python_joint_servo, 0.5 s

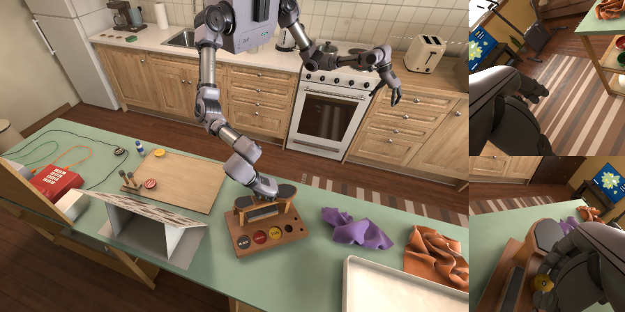R joints 27 28 72 58 -83 -61, 555 -406 166, -1 0 -100, 59 81 0, 18, tips 14 29 124, 22 63 125, 5 62 124, -11 40 61, -27 38 56. L joints 24 25 91 25 -78 0, 592 425 256, 0 0 -100, -100 0 0, 96, tips 15 12 123, 26 -105 124, 5 -106 125, -16 -106 122, -40 -102 103. Torso joints 757. Base. Camera 848 -807 892, -52 45 -72, 66 75 -1
right.servo_j([0.475, 0.496, 1.249, 1.015, -1.452, -1.068])
right.gripper.move(0.018)
right.move_thumb(0.014, 0.029, 0.124)
right.move_index(0.022, 0.063, 0.125)
right.move_middle(0.005, 0.062, 0.124)
right.move_ring(-0.011, 0.040, 0.061)
right.move_little(-0.027, 0.038, 0.056)
left.servo_j([0.421, 0.431, 1.585, 0.431, -1.358, 0.007])
left.gripper.move(0.096)
left.move_thumb(0.015, 0.012, 0.123)
left.move_index(0.026, -0.105, 0.124)
left.move_middle(0.005, -0.106, 0.125)
left.move_ring(-0.016, -0.106, 0.122)
left.move_little(-0.040, -0.102, 0.103)
torso.move(0.757)
base.move(0.000, 0.000, 0.000)

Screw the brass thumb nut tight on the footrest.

right.servo_j([0.250, 0.423, 1.559, 0.545, -1.177, -0.195])
right.gripper.move(0.003)
right.move_thumb(0.019, 0.059, 0.112)
right.move_index(0.021, 0.046, 0.119)
right.move_middle(0.005, 0.049, 0.119)
right.move_ring(-0.012, 0.041, 0.056)
right.move_little(-0.027, 0.039, 0.052)
left.servo_j([0.421, 0.430, 1.585, 0.430, -1.358, 0.007])
